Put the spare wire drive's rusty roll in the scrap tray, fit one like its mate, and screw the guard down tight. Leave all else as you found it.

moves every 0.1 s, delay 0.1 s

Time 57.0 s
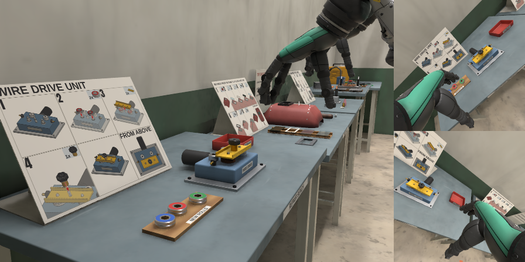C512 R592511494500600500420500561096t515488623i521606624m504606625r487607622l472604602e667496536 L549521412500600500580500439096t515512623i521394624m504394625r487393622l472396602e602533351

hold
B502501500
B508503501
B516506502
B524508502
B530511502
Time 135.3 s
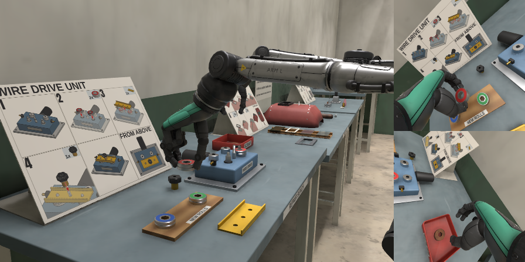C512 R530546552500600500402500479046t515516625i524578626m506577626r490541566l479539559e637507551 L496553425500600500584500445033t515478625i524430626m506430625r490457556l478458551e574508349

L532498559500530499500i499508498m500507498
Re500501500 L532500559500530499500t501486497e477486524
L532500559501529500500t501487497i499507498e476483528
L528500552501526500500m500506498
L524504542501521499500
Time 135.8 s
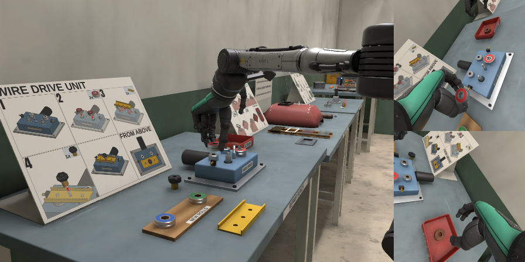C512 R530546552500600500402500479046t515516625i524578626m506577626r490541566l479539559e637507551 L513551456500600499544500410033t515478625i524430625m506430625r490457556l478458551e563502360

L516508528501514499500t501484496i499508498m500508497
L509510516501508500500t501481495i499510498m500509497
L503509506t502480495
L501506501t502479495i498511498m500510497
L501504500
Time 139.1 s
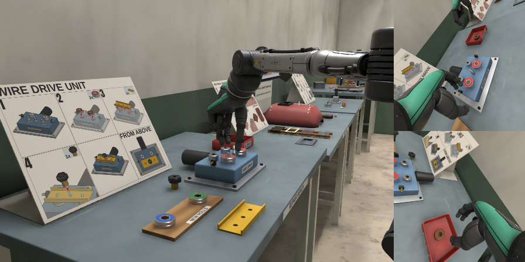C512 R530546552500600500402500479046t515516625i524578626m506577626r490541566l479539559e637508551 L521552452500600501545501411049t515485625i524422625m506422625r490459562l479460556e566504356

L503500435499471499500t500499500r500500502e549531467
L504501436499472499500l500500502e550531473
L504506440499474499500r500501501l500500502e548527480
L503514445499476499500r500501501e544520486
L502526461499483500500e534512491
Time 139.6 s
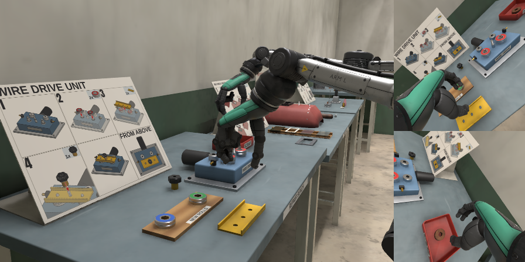C512 R530546552500600500402500479046t515516625i524578626m506577626r490541566l479539559e637508552 L523553419500600501582501443048t515485625i524422625m506422625r490460565l479460559e592519340

L502537477499490500500e523506495
L501534490e512503498
L500524497499499500500e504499499
L501518499
L500510500
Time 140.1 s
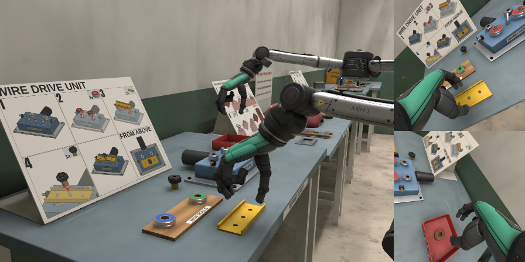C512 R530546552500600500402500479046t515516625i524578626m506577626r490541566l479539559e637507551 L524567411500600500589500455048t515485625i524422625m506422625r490460566l478460559e603523337

L500504500
L500501500
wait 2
L500500500t500505500i500495500m500495500
L500502500t500509500i500491500m500491500
L500507500500501500500
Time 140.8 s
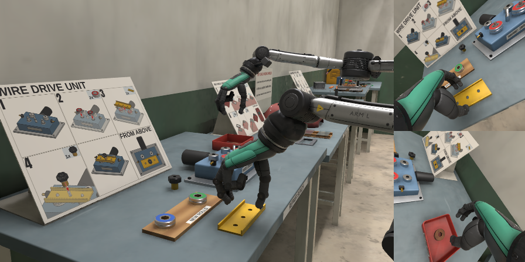C512 R530546552500600500402500479046t515516625i524578626m506577626r490541566l479539559e637507551 L524570411500600500589500455050t515485625i524421626m506421625r490460566l478460559e603522337

L500512501500502500500m500495500
L500513501
L500511500
L500508500
L500505500
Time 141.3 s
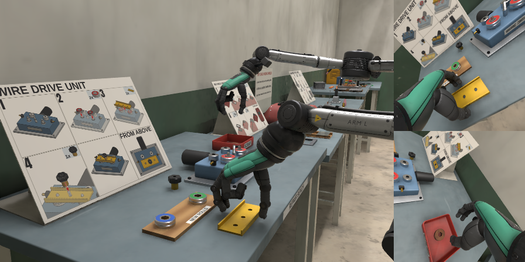C512 R530546552500600500402500479046t515516625i524578626m506577626r490541566l479539559e637507551 L523575411500600500588500453066t515493625i524413626m506412625r490460566l478460559e603522337

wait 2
L500500500
hold
Lt500498500i500502500m500503500
Lt500492500i500508500m500508500
Lt500489500i500512500m500512500
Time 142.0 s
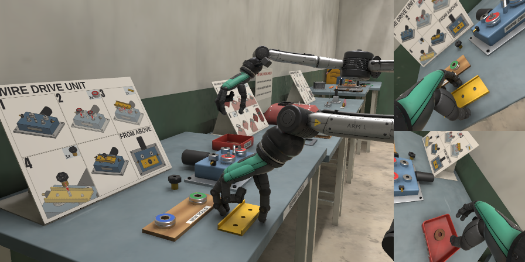C512 R530546552500600500402500479046t515516625i524578626m506577626r490541566l479539559e637507551 L523577411500600500588500453065t515493625i524413625m506413625r490460566l478460559e602521337

Lt500490500i500510500m500510500
Lt500490499m500505499r500500499
Lt502473493i498512497m499512496r500500498l500500498
Lt504456484i498521495m499520493r500500497
Lt504456483i498523494m499522492r500500497l501499497
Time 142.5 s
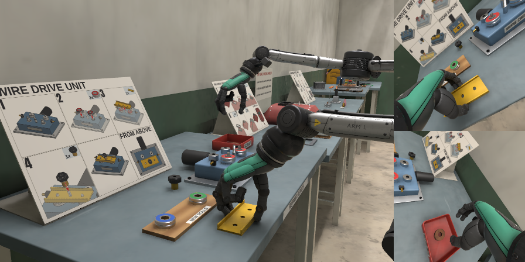C512 R530546552500600500402500479046t515516625i524578626m506577626r490541566l479539559e637507551 L523577411500600500588500453045t515482624i524423625m506423625r490460564l478460558e602521337

L501499500t504458484i498525494m500523492r500500497e502504500
L501495500t503463488i498521496m500520494r500500497l501499498
L500489499t502470492i498517497m499517496r500500497l500500498
L499481500t502478495i498513498m499513497r500500497l500500498
L500478500t501484497i499509498m499510498r500499497l500500498
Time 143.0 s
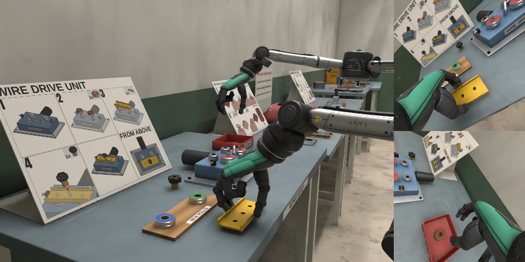C512 R530546552500600500402500479046t515516625i524578626m506577626r490541566l479539559e637508552 L523574411500600500588500453044t515482624i524424626m506423625r491460560l479459554e603522337

L500479501t501488498i499507499m500507498l500499498
L501485500t500491499i500506499m500506499l500499498
L501492500t501489498r499499499
L500497500t501483497i499508499m500508498
Lt502475495i499512498m500512497r499498499
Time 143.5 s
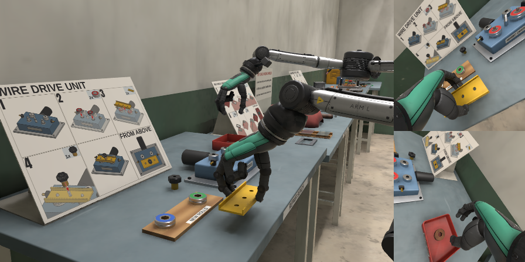C512 R530546552500600500402500479046t515516625i524578626m506577626r490541566l479539559e637508552 L524566411500600500588500453046t515484624i524424625m506424625r490459557l479458552e603522337

Lt502471493i498514497m500514496
L500498500
L500488500m499514496e499504501
L500476503t502473494
L500466512
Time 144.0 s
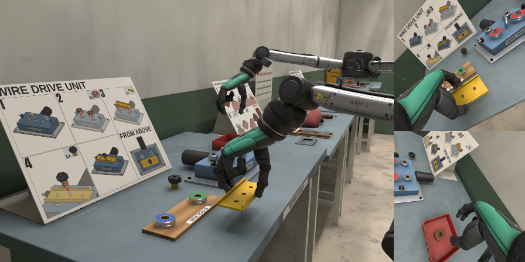C512 R530546552500600500402500479046t515516625i524578626m506577626r490541566l479539559e637508552 L523563411500600500588500453044t515483624i523424625m506424625r490457556l478458551e602522337

L500462524t502476495i499512498m500512497
L501473540t502478495i500511498m500511497
L501487554t501480496i500510498m500510497
L502496562i499509499
L503499564m499509498
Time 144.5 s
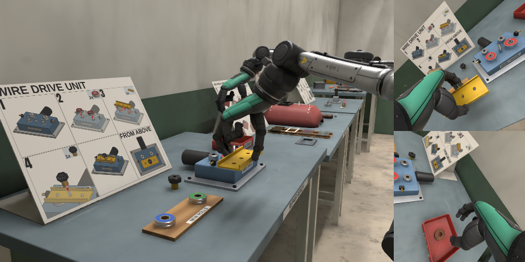C512 R530546552500600500402500479046t515516625i524578626m506577626r490541566l479539559e637508552 L524550430500600500588500453045t515484624i524424625m507424625r490457556l478458551e587515342

L502500564m499510497
L501500563e452469546
L502500562t501479496i499511498e459469550
L502499560e467473553
L502502550e475482546
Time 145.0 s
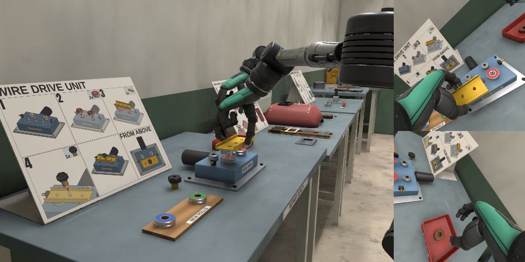C512 R530546552500600500402500479046t515516625i524578626m506577626r490541566l479539559e637507551 L525551463500600499588499453045t515484624i523424625m506424625r490457556l478458551e561499364

L500503538t501478495m500511497e484489535
L499503524501501500500e491494522
L500504513
L501504505t501477495
L501505501i499512498
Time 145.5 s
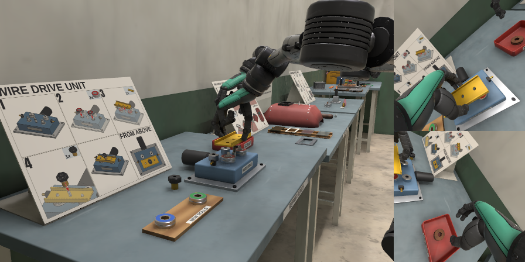C512 R530546552500600500402500479046t515516625i524578626m506577626r490541566l479539559e637507551 L525553478501600500588499452045t515484624i523424625m506424625r490457556l478458551e552494381

hold
L500501500
hold
hold
L501504499
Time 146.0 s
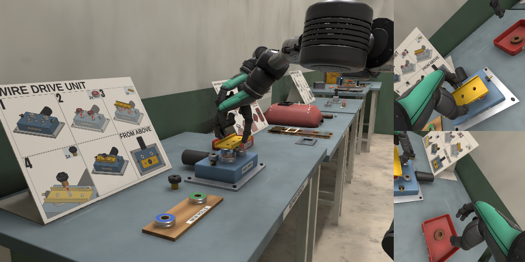C512 R530546552500600500402500479046t515516625i524578626m506577626r490541566l479539559e637507551 L525554478500600500588500452045t515484624i523424625m506424625r490457556l478458551e552494381

L502509499
L501512499
L500511500
L500510500
L501508500
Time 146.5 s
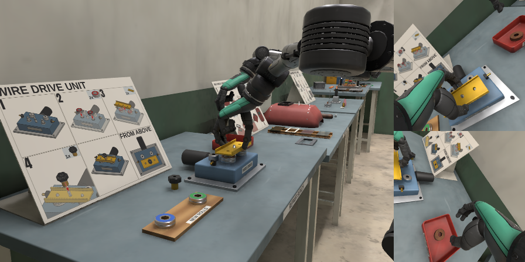C512 R530546552500600500402500479046t515516625i524578626m506577626r490541566l479539559e637507551 L525559478500600500588500452045t515484624i523424625m506424625r490457556l478458551e552496381

L501504500
L500501500
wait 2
Lt500483497i500508499m500508498
Lt500494500i500503500m500503500
L500499500t500501500i500499500m500499500
L500496500t500501500i500499500m500499500
L501488499t500501500i500498500m500498500
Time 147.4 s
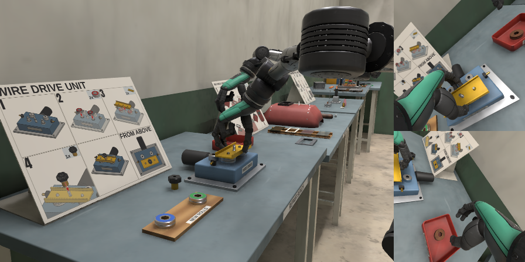C512 R530546552500600500402500479046t515516625i524578626m506577626r490541566l479539559e637507551 L525560478500600500588500452047t515485625i524423626m506423626r490457556l478458551e551496382

L499479498t500502500i500498500m500498500
L490476493500501500500t500505500i500495500m500495500r500501501l500501501
Re500501500 L480480486500503500500t500505500i500494500m500494500r500501504l500502504e507496486
L465489477500506500500l500501503e509501479
L454496470500508500500r500501507l501502503
